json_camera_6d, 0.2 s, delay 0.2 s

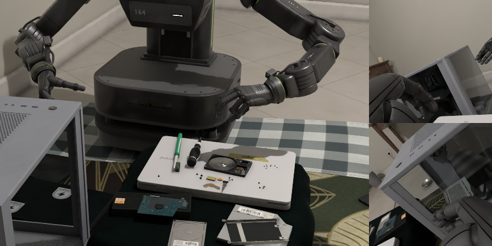R -283 -58 1405, 89 40 -20, -42 61 -67, 81, tips 13 -10 103, 18 89 104, 3 89 105, -11 90 102, -24 88 86. L 99 -20 1361, -64 70 31, 67 31 68, 37, tips 13 -15 105, 20 -64 105, 5 -64 105, -8 -34 56, -18 -33 50. Camera 891, 2 -90 -43
{"right": {"position": [-0.283, -0.058, 1.405], "rotation": [0.150, -0.684, -0.714, -0.423, 0.608, -0.672], "gripper": 0.081, "thumb": [0.013, -0.010, 0.103], "index": [0.018, 0.089, 0.104], "middle": [0.003, 0.089, 0.105], "ring": [-0.011, 0.090, 0.102], "little": [-0.024, 0.088, 0.086]}, "left": {"position": [0.099, -0.020, 1.361], "rotation": [-0.377, -0.640, 0.669, 0.667, 0.313, 0.676], "gripper": 0.037, "thumb": [0.013, -0.015, 0.105], "index": [0.020, -0.064, 0.105], "middle": [0.005, -0.064, 0.105], "ring": [-0.008, -0.034, 0.056], "little": [-0.018, -0.033, 0.050]}}

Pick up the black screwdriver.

{"right": {"position": [-0.284, -0.058, 1.405], "rotation": [0.150, -0.684, -0.714, -0.422, 0.609, -0.671], "gripper": 0.081, "thumb": [0.013, -0.010, 0.103], "index": [0.018, 0.089, 0.104], "middle": [0.003, 0.089, 0.105], "ring": [-0.011, 0.090, 0.102], "little": [-0.024, 0.088, 0.086]}, "left": {"position": [0.072, -0.006, 1.350], "rotation": [-0.191, -0.540, 0.819, 0.873, 0.289, 0.394], "gripper": 0.037, "thumb": [0.013, -0.015, 0.105], "index": [0.020, -0.064, 0.105], "middle": [0.005, -0.064, 0.105], "ring": [-0.008, -0.034, 0.056], "little": [-0.018, -0.033, 0.050]}}
